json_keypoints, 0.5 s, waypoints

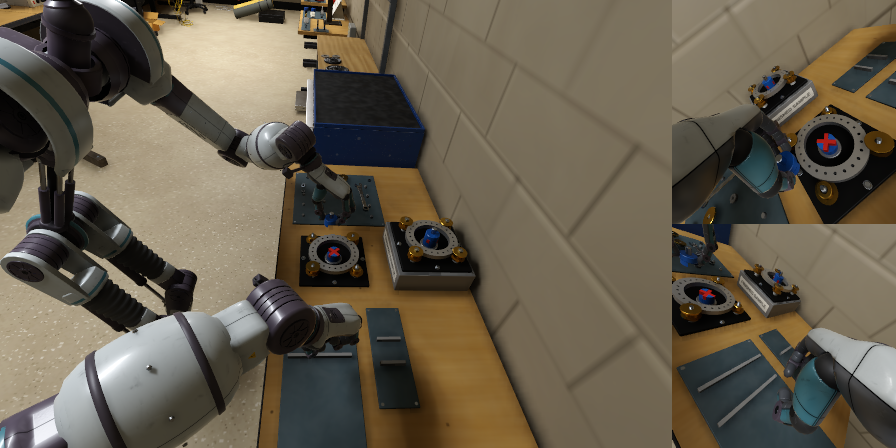R 607 -365 903, -1 0 -100, 91 42 -1, 10, tips 24 37 133, 26 79 135, 8 54 93. L 624 54 903, -1 -1 -100, -98 18 0, 32, tips 21 -32 153, 33 -84 154, 9 -84 154. Base. Camera 548 -707 1554, 9 74 -66, 100 -5 8
{"right": {"points": [608.7, -365.3, 1022.6, 593.6, -371.1, 902.7, 620.4, -358.7, 902.4], "thumb": [24.3, 36.9, 133.4], "index": [26.5, 79.5, 135.3], "middle": [8.5, 54.2, 93.1]}, "left": {"points": [624.8, 54.5, 1022.8, 598.5, 58.1, 902.9, 649.8, 48.9, 902.7], "thumb": [21.0, -31.6, 153.2], "index": [33.5, -84.4, 154.2], "middle": [8.9, -84.0, 153.6]}, "base": [0.0, 0.0, 0.000]}

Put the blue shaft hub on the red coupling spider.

{"right": {"points": [608.2, -365.6, 1022.7, 593.3, -371.1, 902.8, 620.2, -358.7, 902.6], "thumb": [24.3, 36.8, 133.4], "index": [26.5, 79.7, 135.4], "middle": [8.5, 54.3, 93.3]}, "left": {"points": [634.7, -34.6, 1004.0, 616.2, -33.5, 884.0, 653.3, -36.0, 884.0], "thumb": [22.3, -42.5, 150.8], "index": [32.5, -77.8, 152.6], "middle": [8.8, -80.2, 152.3]}}
